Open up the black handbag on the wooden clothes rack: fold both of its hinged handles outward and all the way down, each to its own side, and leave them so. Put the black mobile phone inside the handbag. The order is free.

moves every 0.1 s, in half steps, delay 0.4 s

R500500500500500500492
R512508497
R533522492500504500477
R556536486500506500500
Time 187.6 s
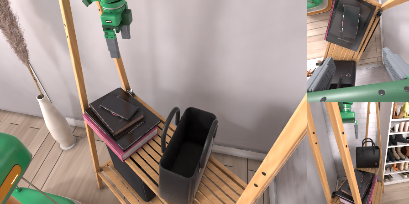C548 R467615411500600500526500597094e413518382

R573546480500508500479
R583546468500510500500
R587538452502512500477
R583524437501510498500
R572514423500510498484
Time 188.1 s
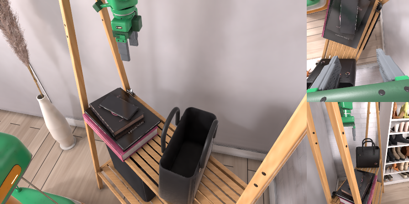C548 R478622409500600499529501596057e424524381

R558504410500510498500
R546500400500510500491
R537496396500508500500
R530494396500506498495
R529492396500506498500
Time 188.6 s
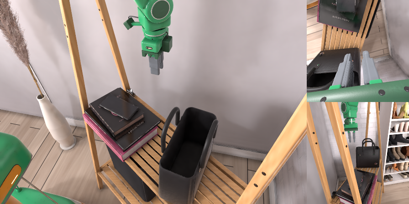C548 R498628391500600500538500592022e442530369

R525494397498506500495
R520494411498504500500
R514496431
R510496456500502498500
R504498483
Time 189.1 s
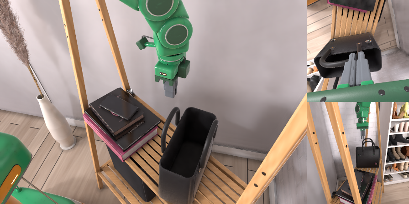C548 R506627363500600500544500590000e448527350

R501500496
hold
hold
R515508492
R537522481497500497500
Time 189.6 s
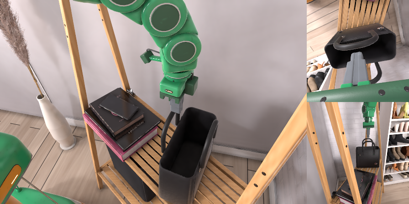C548 R508626353500600500545500589000e449527344

R554536468497498495500
R565546464499498494500
R573546460498498492500
R575534461496500493500
R575522463496500491500
R572522466498500490500
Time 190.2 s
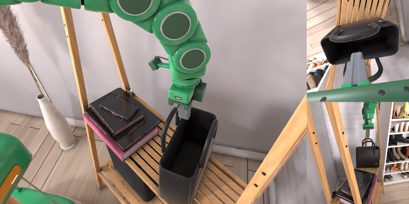C548 R517631348502600498545500589000e458534340

R571522469498500490500
R567532470498500490500
R561544473498500492500
R556548474499500494500
R544560479
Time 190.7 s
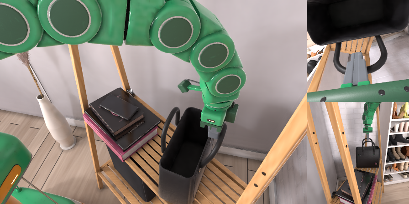C548 R536639338508600496544500590000e471546333

R535566483
R517576492500500502500
R500580498503500505500
R487574505504500507500
R476572510504500507500
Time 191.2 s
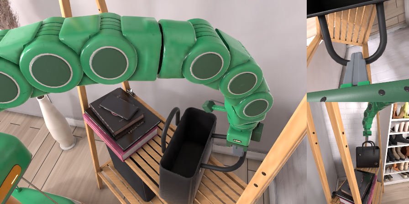C548 R551652331512599494544500590000e481562328

R470560513504500507500
R466544514504500509500
R466532514504500507500
R466526514503500505500
R476516512503500505500
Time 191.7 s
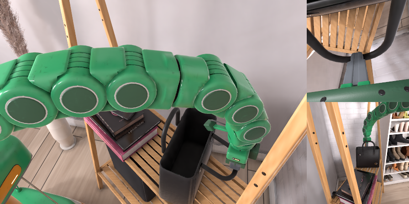C548 R549672332506600497544500590000e485574327

R489508507
R496486501
R500458500
R506426499
R505404497
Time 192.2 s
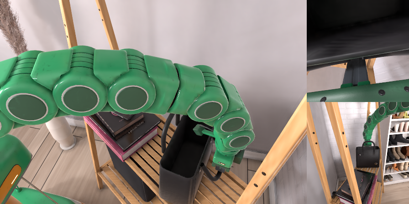C548 R542679335501600500544500590000e485575328

R501390498
R499384502
R476396512
R448416525
R424434535
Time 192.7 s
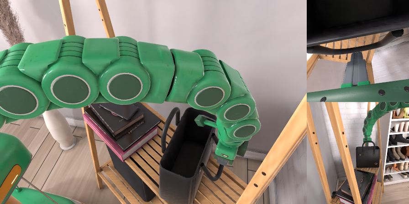C548 R542662335500600500544500590000e481563328

R411454542
R408468545
R405486541
R408496539
R417500539
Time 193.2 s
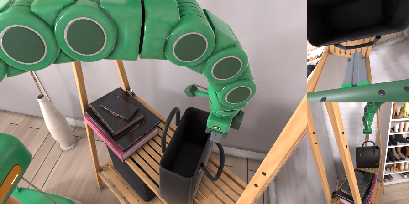C548 R530640341501600500544499590000e466542335

R427506538
R430514533
R431522531e456496541
R438532531e463506542
R442540531e472510536
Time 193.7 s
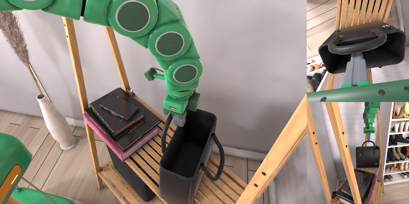C548 R506638352501600500544499590000e449532346

R447546527
R458554521
R467564516
R484570512
R496572501
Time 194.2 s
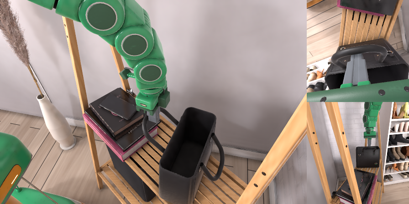C548 R490647361501600500544500590000e440533356

R509570494
R520564487
R526554481
R530542480
R531534482
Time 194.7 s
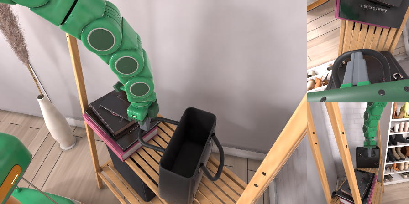C548 R485665363500600500544500590000e446545359

R533528484
R528518489
R515508494
R505502497
hold
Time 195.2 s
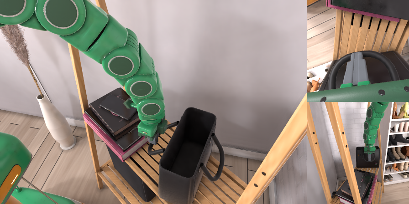C548 R492677359499600500544500590000e456555355

hold
R487482505500500498514
R472462513500500498533
R463450525
R458450541500502500538
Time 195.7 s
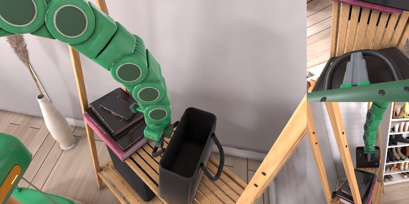C548 R495679358500600500544500590000e457556354

R451468563499506502500
R448486583499510502527
R446494591500510502500
R444496594500510502520
R444498594500510500500
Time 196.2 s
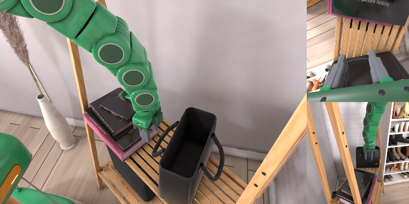C548 R485669367501600500546500589051e445546362

R447500589500510500512
R456500572502510501500
R467500551
R482500527500504502500
hold
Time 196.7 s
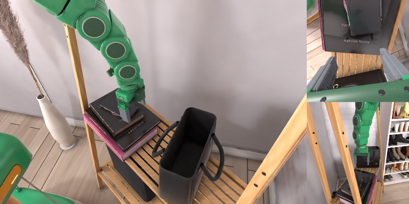C548 R471668392501600499554500584094e431547383

hold
hold
R499518502
R499538502
R498552500500498500500
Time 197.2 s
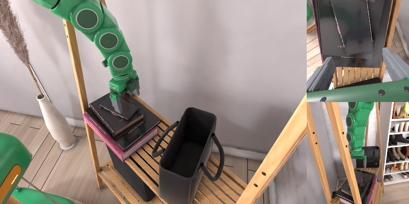C548 R466668399500600499557501582094e427547388

R500558500
R500552500
R500536500502500500495
R500520500
R500510500
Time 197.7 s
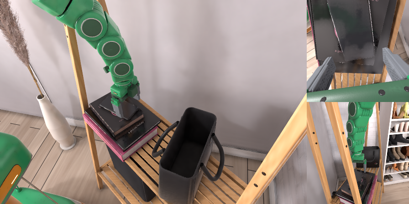C548 R466679399500600499557501582094e431555390

hold
hold
R500500502500500498473
hold
hold
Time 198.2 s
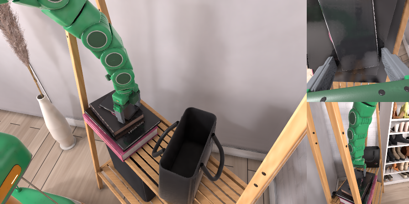C548 R466685399500600500557500582089e434559390

hold
hold
R500500500500500500500
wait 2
R500500500500500500509
hold
R498486500503500503500
R496464501507500511500
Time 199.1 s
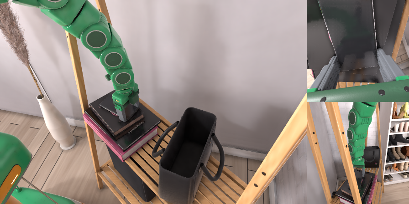C548 R466685399500600500557500582073e433559391

R491444506510500516500
R484432510513500521500
R479430513514500523500
R471432515514500525500
R467440518516500525500
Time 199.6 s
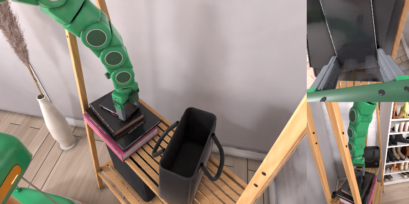C548 R466680400496600503556500583073e435553386

R468448520513500521500
R475462516510500516500
hold
R498494500
R500496500
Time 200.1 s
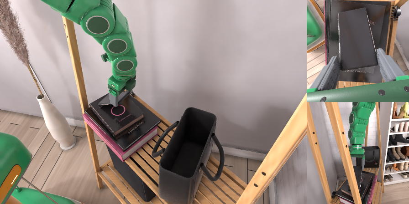C548 R459663404477596516557500582073e438543376

hold
hold
R498498500500500500490
R500494498
R510476491
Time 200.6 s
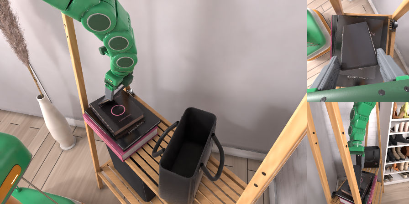C548 R457659406472594519557500582073e438542375

R524454482
R543446467500498500500
R561450452500496500500
R573456443500496500500
R580458440499496496500
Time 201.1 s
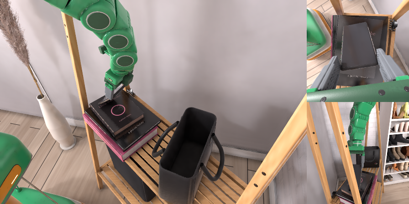C548 R458655404472594519557500583073e438539372

R577462436497496497500
R578462438499496496500
R576464439500494498500
R578464438499494496500
R577464436499496496500
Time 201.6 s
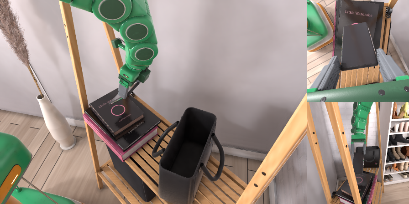C548 R475643390473595517553500585073e447534360

R579464436499496496500
R577464436497494497500
R578462438499494496500
R578464440499496496500
R580466440499496496500
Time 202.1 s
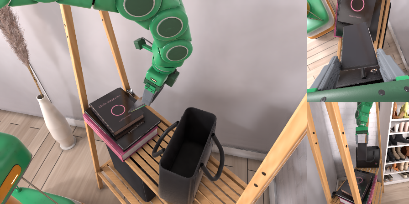C548 R496632373475596514549500587073e458534346

R580472440496496491500
R578488440494498485500
R566498451494498483500
R548506462493500487500
R526506481496500493500
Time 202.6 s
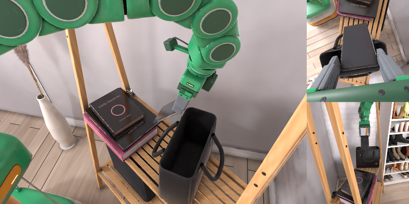C548 R518622356477597511545500589073e470539334

R509502496
hold
hold
hold
hold
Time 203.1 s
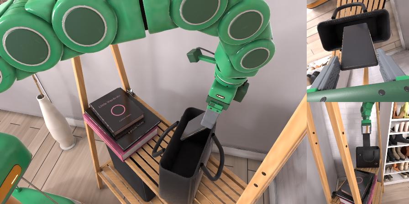C548 R530622345487599506545500590073e474542330

R499500502
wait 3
R493522504496500493500
R485546506492500485500
R479564507491500481500
R477570508491500480500
